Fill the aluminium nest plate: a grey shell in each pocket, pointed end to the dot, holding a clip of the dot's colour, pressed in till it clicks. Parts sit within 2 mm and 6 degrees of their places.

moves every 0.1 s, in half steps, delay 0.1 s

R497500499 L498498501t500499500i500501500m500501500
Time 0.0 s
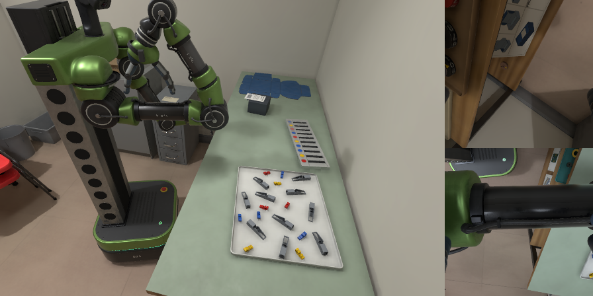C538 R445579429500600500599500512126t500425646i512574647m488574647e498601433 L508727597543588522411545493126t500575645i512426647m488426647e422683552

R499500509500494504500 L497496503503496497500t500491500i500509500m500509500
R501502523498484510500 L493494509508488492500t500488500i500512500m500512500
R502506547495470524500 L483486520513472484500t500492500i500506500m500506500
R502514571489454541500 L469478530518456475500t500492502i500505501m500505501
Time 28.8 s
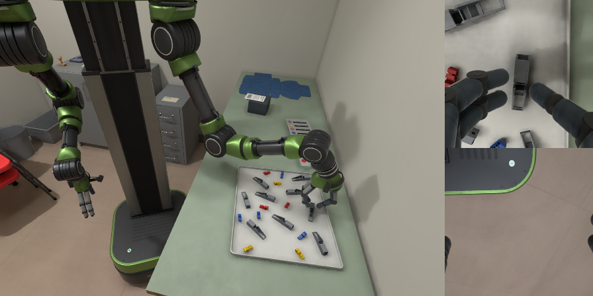C538 R365705412507599487535485408126t500425646i512574647m488574647e340615478 L586653374495600502594505466019t500519645i512482647m488482646e505626424

L498524501
L498516501
L498508501
hold
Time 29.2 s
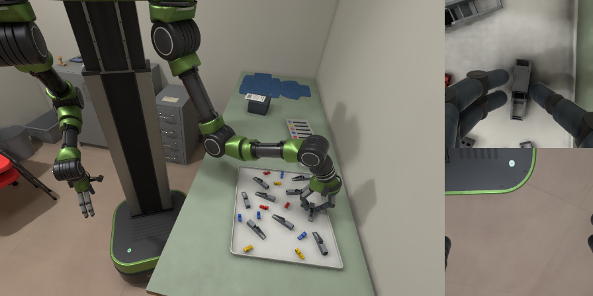C538 R365705412507599487535485408126t500425646i512574647m488574647e340615478 L586657374495600502594505466019t500519645i512482647m488482646e504626425

hold
hold
Lt500496500i500505500m500504500
hold
Li500505500m500504500
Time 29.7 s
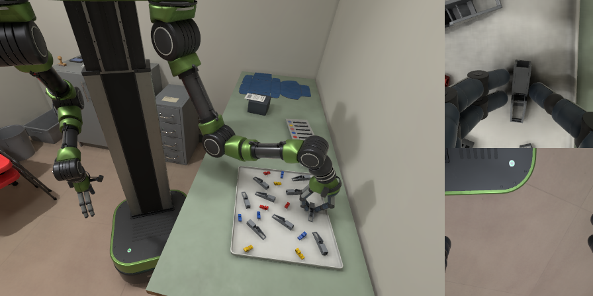C538 R365705412507599487535485408126t500425646i512574647m488574647e340615478 L586657374495600502594505466016t500517645i512484647m488484646e504626425

Lt500496500i500505500m500505500
L498488501t500501500i500501500m500501500
L498470501t500497499i500503499m500502499
L502450510500486500500t500494497i500505497m500504498
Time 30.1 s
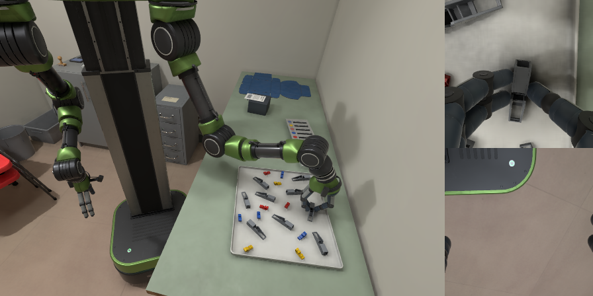C538 R365705412507599487535485408126t500425646i512574647m488574647e340615478 L586657374495600502594505466013t500516646i512487647m488486647e504626425

L509432527500462500500t500491496i500506497m500505497
L515430541502434499500m500505498
L518440549502412499500i500506498
L520454552502400499500t500493498m500506498
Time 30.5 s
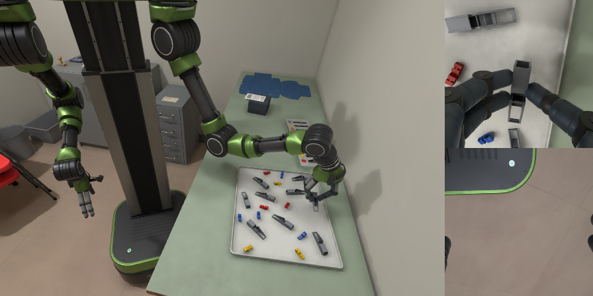C538 R365705412507599487535485408126t500425646i512574647m488574647e340615478 L588646378495600501599505489011t500514644i512487646m488486646e507625424

L521466554503394501500
L521472554502392499500i500507498
L522476556501392497500
L521480559496396486500
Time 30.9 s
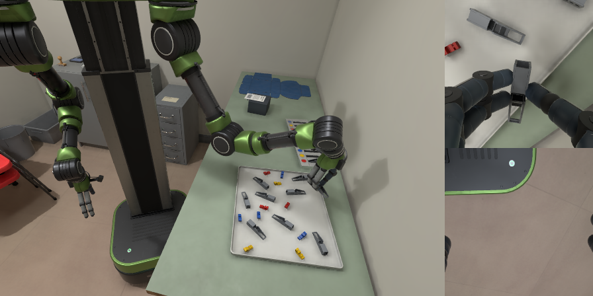C538 R365705412507599487535485408126t500425646i512574647m488574647e340615478 L591641387495600498587505548011t500514645i512487647m488486646e512621422

L518482562489404468500
L517484567480412454500
L515486567470416445500
L517488567460420445500
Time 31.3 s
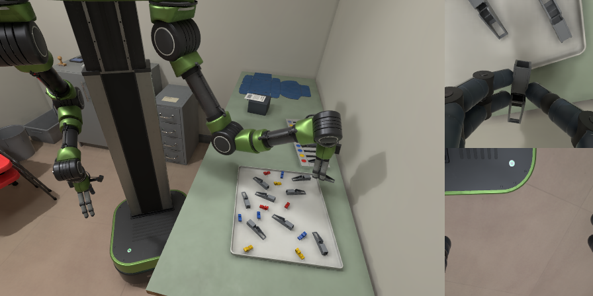C538 R365705412507599487535485408126t500425646i512574647m488574647e340615478 L595638397516598492548499588011t500514645i512487647m488486646e512622424

L516492563448422450500
L516494558441424458500
L514498553433426465500
L512500545427428472500
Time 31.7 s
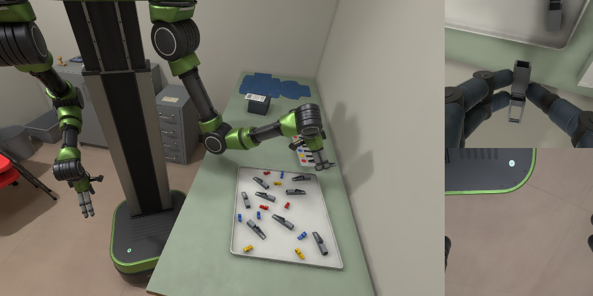C538 R365705412507599487535485408126t500425646i512574647m488574647e340615478 L599637407549584479507520598011t500514645i512487647m488486646e503628432

L510500539423428476500
L509500535420430482500
L508500534419430489500
L507502532418430496500
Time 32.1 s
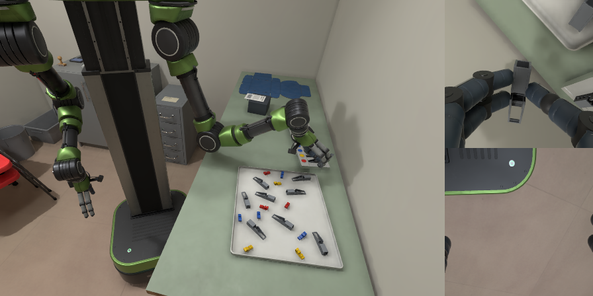C538 R365705412507599487535485408126t500425646i512574647m488574647e340615478 L602637414571564471475561575011t500515645i512487647m488486646e496632440

L508502529417430505500
L507502527420428510500
L509502527421428518500
L509502527423428524500
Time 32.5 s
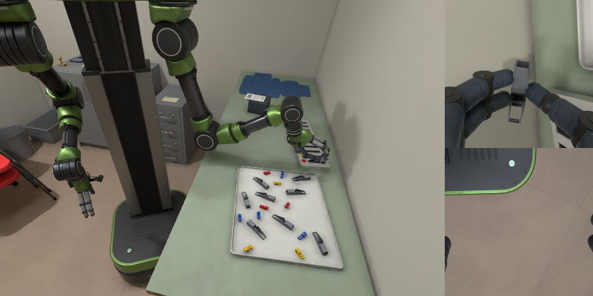C538 R365705412507599487535485408126t500425646i512574647m488574647e340615478 L603637419581553475452585523011t500515645i512487647m488486646e493634444

L509500527424430530500
L510500528427430538500
L512500529432430544500
L514500533436430549500
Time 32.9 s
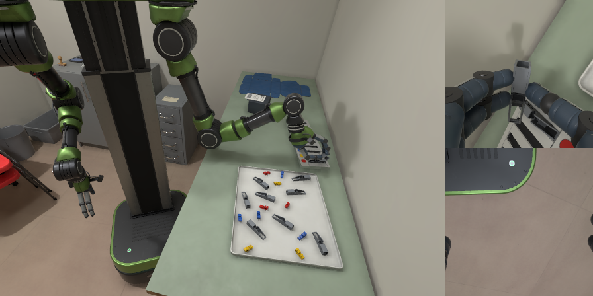C538 R365705412507599487535485408126t500425646i512574647m488574647e340615478 L605637423580558485441572464011t500515645i512487647m488486646e495633447

L515502535440430554500
L519504540444430558500
L521508543451428564500
L523512549463426568500
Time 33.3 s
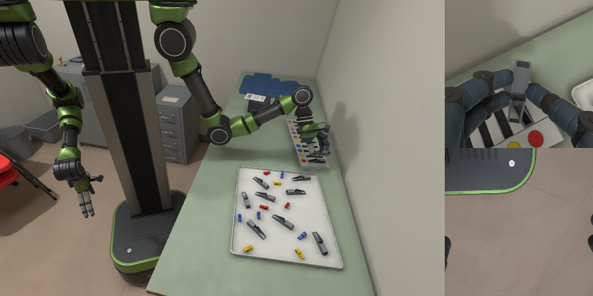C538 R365705412507599487535485408126t500425646i512574647m488574647e340615478 L608639430563577491448533421011t500514645i512487647m488486646e504630449

L525516554476426571500
L527524554488430570500
L526534552500438567500
L521538543505454552500
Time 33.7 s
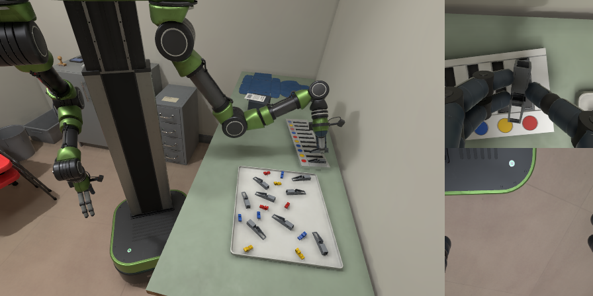C538 R365705412507599487535485408126t500425646i512574647m488574647e340615478 L612643439528596499479505402011t500514645i512487647m488486646e518622452

L512540529506472530500
L505532517504486514500
hold
hold
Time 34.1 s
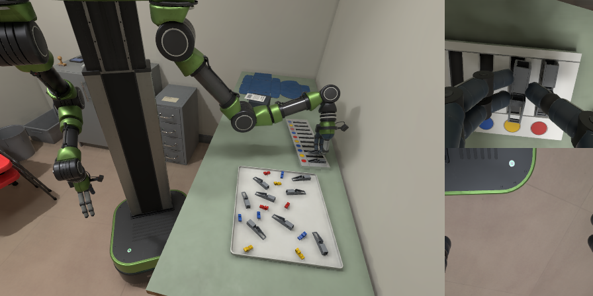C538 R365705412507599487535485408126t500425646i512574647m488574647e340615478 L614650444509599505495505400011t500514645i512487647m488486646e527616454

hold
hold
hold
L499506503501496497500
L500514504501492497500
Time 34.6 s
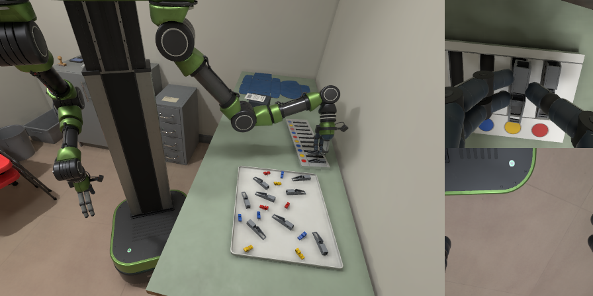C538 R365705412507599487535485408126t500425646i512574647m488574647e340615478 L614650444509599505495505400011t500514645i512487647m488486646e527616454

L500520504501492497500
L500518504
L496514502500498500500
L496510500501500502500
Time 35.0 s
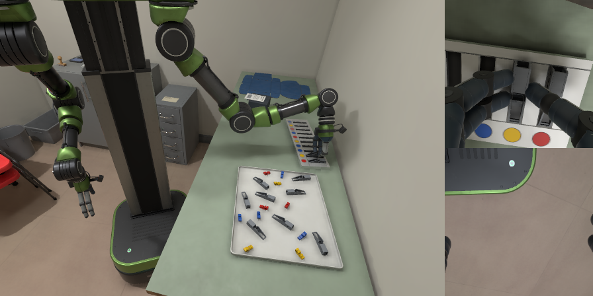C538 R365705412507599487535485408126t500425646i512574647m488574647e340615478 L614653445510599506499506400011t500514645i512487647m488486646e525617454

L494506501500500504500
L494504501501500506500
L496502500501500508500
L499500498501500508500
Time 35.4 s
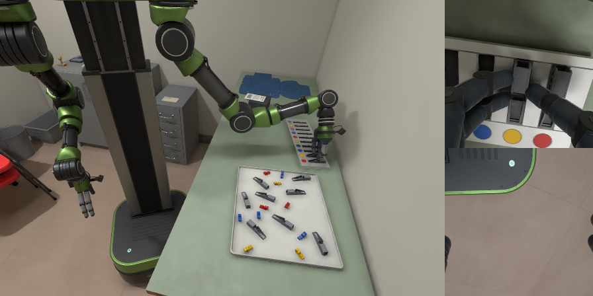C538 R365705412507599487535485408126t500425646i512574647m488574647e340615478 L614655445507600506499506400011t500514645i512487647m488486646e526617454

L500498500501500506500
hold
hold
hold
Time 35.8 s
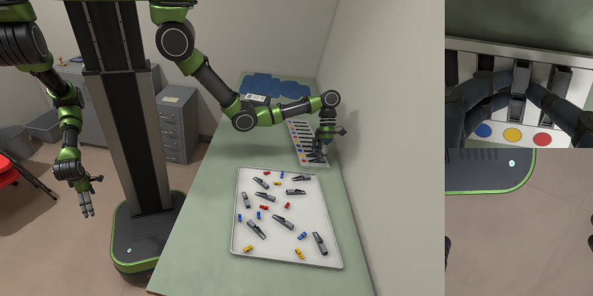C538 R365705412507599487535485408126t500425646i512574647m488574647e340615478 L614655445504600506499506400011t500514645i512487647m488486646e527615454

Lt500495498i500506498m500504499
Lt500498499i500502499m500501499
Lt500501500i500499500m500499500
Lt500502500i500498500m500498500
Lt500503500i500497500m500497500
hold
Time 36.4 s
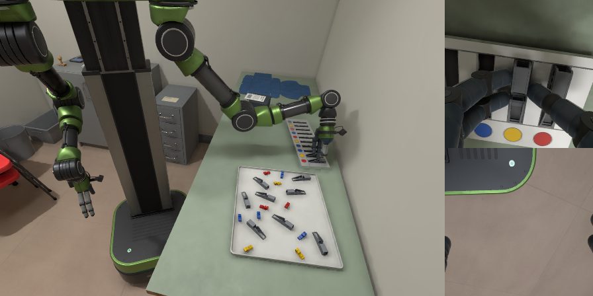C538 R365705412507599487535485408126t500425646i512574647m488574647e340615478 L614655445504600506499506400014t500516645i512485647m488484646e528615454

Lm500499500
hold
L497496499
L497482499
L494460496500498500500i500498500
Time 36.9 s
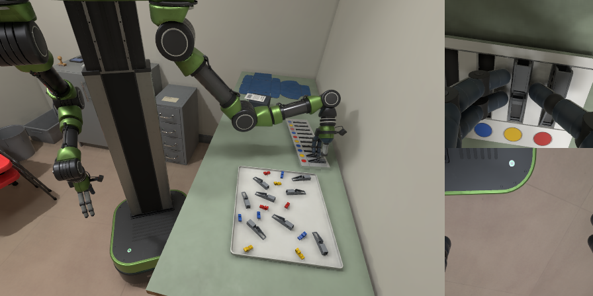C538 R365705412507599487535485408126t500425646i512574647m488574647e340615478 L614655445504600506499506400018t500518645i512484647m488483646e528615454

L475432482498486496500
L449414463496474495500m500499501
L418418439497462499500t500501501
L396432423498456505500
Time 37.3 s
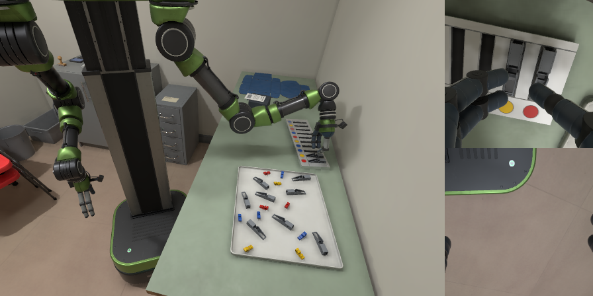C538 R365705412507599487535485408126t500425646i512574647m488574647e340615478 L609644441505600506508505400019t500518645i512482647m488482647e525617453

L379456410498456512500
L375476405498456516500
L372494404499458518500
L372508404500458520500
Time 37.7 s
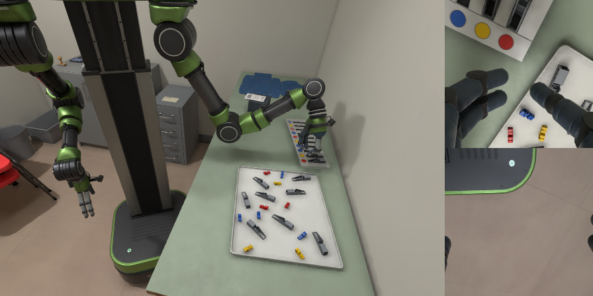C538 R365705412507599487535485408126t500425646i512574647m488574647e340615478 L589636426498600505533506406020t500519646i512482647m488482647e514625447

L372524404501460517500
L377538409499460513500
L390554421498466510500
L411564438497472508500
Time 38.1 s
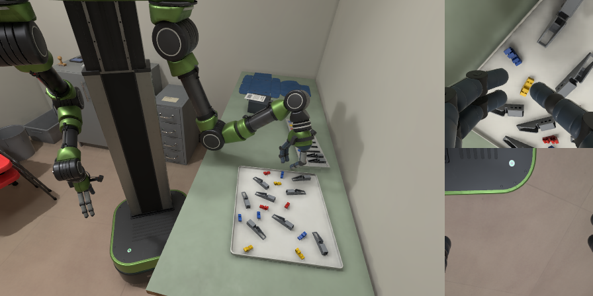C538 R365705412507599487535485408126t500425646i512574647m488574647e340615478 L568641410488599504554510416020t500519646i512482647m488482647e499632442

L441560458
L466550477497492503500
L487530490
L495516498
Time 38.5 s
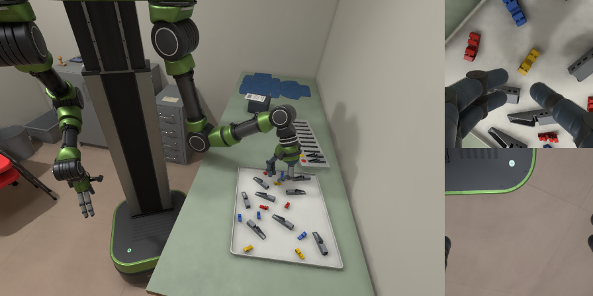C538 R365705412507599487535485408126t500425646i512574647m488574647e340615478 L558651403485599501561510422020t500519646i512482647m488482647e486635443

L497504499500500500500
L498500501
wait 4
L500500500
hold
hold
hold
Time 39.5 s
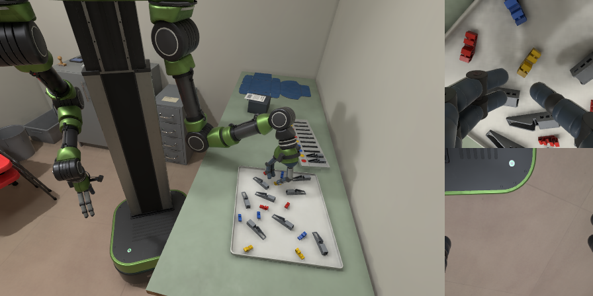C538 R365705412507599487535485408126t500425646i512574647m488574647e340615478 L558652403484599501562510422020t500519646i512482647m488482647e485636443

L500506500t500497499i500502499m500503499
L498514501t500494498i500505498m500505498
L498522501t500498499i500502499m500502499
L498526501t500497499i500503499m500503499
L498526501t500495498i500504499m500504499
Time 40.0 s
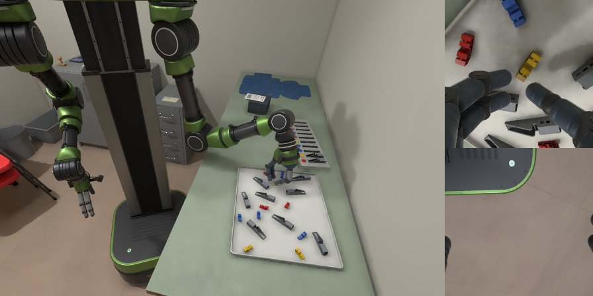C538 R365705412507599487535485408126t500425646i512574647m488574647e340615478 L558655403484599501562510422013t500515644i512485646m488485646e484636444

L498522501t500494498i500505499m500505499
L500514500t500502501i500499501m500498501
hold
Lt500505503i500497502
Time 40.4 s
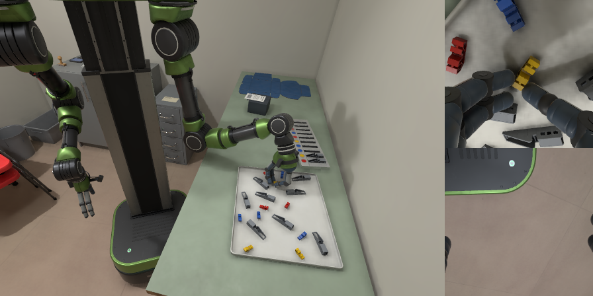C538 R365705412507599487535485408126t500425646i512574647m488574647e340615478 L558658403484599501562510422008t500512644i512487645m488487646e483636444

Lt500505502
Lt500505502
Lt500505502
Lt500498501i500506499m500504500
hold
Lt500497501i500506500m500504500
